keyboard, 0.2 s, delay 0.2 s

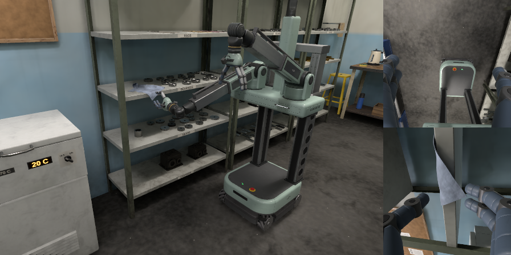R -227 486 1685, -67 -18 72, -13 98 13, 50, tips 0 -34 145, 12 33 147, -12 33 147. L 199 278 1220, 0 100 0, -64 0 77, 126, tips 0 75 145, 12 -74 147, -12 -74 147. Camera 1442, 1 38 92, 100 -2 0

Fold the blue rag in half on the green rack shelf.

R> a11 r3 w11 i2 q1 j2
